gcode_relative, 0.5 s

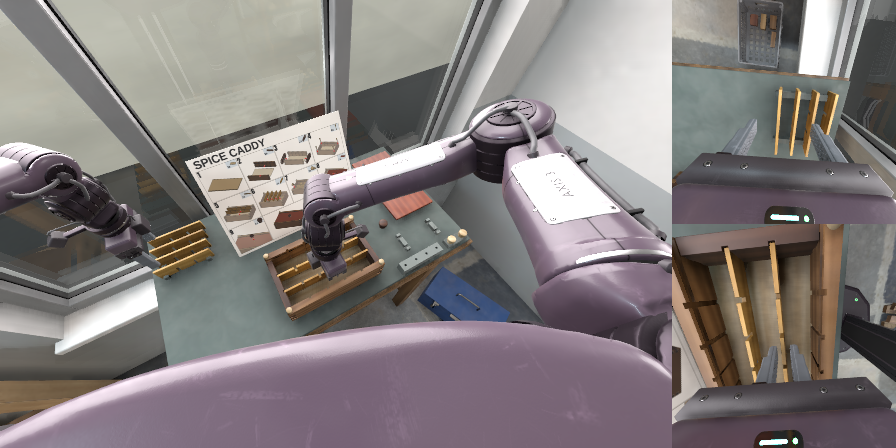R 371 -25 82, 0 0 -100, -94 -34 0, 17. L 464 411 143, -1 0 -100, 94 34 -1, 76. Base. Camera 123 -7 712, 52 -8 -85, -15 -99 0

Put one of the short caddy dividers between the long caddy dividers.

T1 G91 G1 X11.8 Y-73.9 Z44.2 A0.0 B-0.1 C3.5 S17.4
T2 G91 G1 X87.2 Y4.7 Z-38.5 A-0.3 B-0.1 C0.5 S21.5
